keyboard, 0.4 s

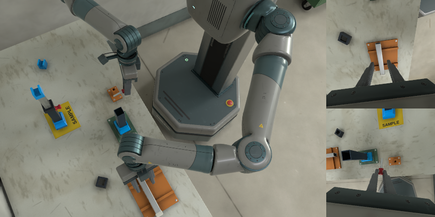R -83 1028 517, -5 98 -19, -25 18 95, 17. L -6 1063 163, 15 96 -24, 86 0 51, 48. Base. Camera 1914, 5 92 39, 100 -6 0

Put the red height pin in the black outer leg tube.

R> d11 r3 s10 q7 j15 x17 L> d2 f13 s3 k1 l1
